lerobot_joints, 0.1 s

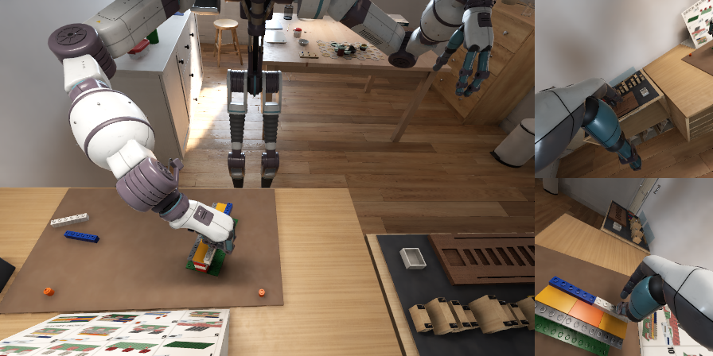R joints 89 36 -86 71 106 -52 -47, 816 -123 126, 0 0 -100, 32 95 1, 1, tips 22 43 153, 24 74 155, 9 54 93. L joints 9 60 45 127 71 -100 14, 454 544 413, 0 0 -100, -100 0 0, 119, tips 21 13 152, 30 -130 154, 6 -130 154. Torso joints 530. Base. Camera 1140 -51 748, -66 9 -74, 6 100 6
{"right_j1.pos": 88.8, "right_j2.pos": 36.1, "right_j3.pos": -86.1, "right_j4.pos": 71.2, "right_j5.pos": 106.0, "right_j6.pos": -51.7, "right_j7.pos": -47.3, "right_grip.pos": 1, "right_thumb_x.pos": 22.0, "right_thumb_y.pos": 42.9, "right_thumb_z.pos": 152.8, "right_index_x.pos": 23.8, "right_index_y.pos": 74.2, "right_index_z.pos": 154.7, "right_middle_x.pos": 8.9, "right_middle_y.pos": 54.2, "right_middle_z.pos": 93.1, "left_j1.pos": 8.7, "left_j2.pos": 59.6, "left_j3.pos": 44.8, "left_j4.pos": 127.0, "left_j5.pos": 70.9, "left_j6.pos": -100.3, "left_j7.pos": 13.8, "left_grip.pos": 100, "left_thumb_x.pos": 21.4, "left_thumb_y.pos": 13.5, "left_thumb_z.pos": 151.9, "left_index_x.pos": 29.9, "left_index_y.pos": -129.6, "left_index_z.pos": 153.6, "left_middle_x.pos": 5.7, "left_middle_y.pos": -130.1, "left_middle_z.pos": 154.5, "t1.pos": 529.9, "forward.pos": 0.0, "left.pos": 0.0, "turn_left.pos": 0.0}

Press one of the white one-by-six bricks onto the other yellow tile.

{"right_j1.pos": 88.1, "right_j2.pos": 35.9, "right_j3.pos": -86.0, "right_j4.pos": 70.6, "right_j5.pos": 106.1, "right_j6.pos": -51.5, "right_j7.pos": -48.1, "right_grip.pos": 2, "right_thumb_x.pos": 21.8, "right_thumb_y.pos": 41.5, "right_thumb_z.pos": 153.3, "right_index_x.pos": 23.2, "right_index_y.pos": 74.2, "right_index_z.pos": 154.6, "right_middle_x.pos": 8.9, "right_middle_y.pos": 54.2, "right_middle_z.pos": 93.3, "left_j1.pos": 8.8, "left_j2.pos": 59.9, "left_j3.pos": 44.5, "left_j4.pos": 126.9, "left_j5.pos": 70.9, "left_j6.pos": -100.2, "left_j7.pos": 14.0, "left_grip.pos": 100, "left_thumb_x.pos": 21.4, "left_thumb_y.pos": 13.5, "left_thumb_z.pos": 151.9, "left_index_x.pos": 29.9, "left_index_y.pos": -129.6, "left_index_z.pos": 153.6, "left_middle_x.pos": 5.7, "left_middle_y.pos": -130.1, "left_middle_z.pos": 154.5, "t1.pos": 529.2, "forward.pos": 0.0, "left.pos": 0.0, "turn_left.pos": 0.0}
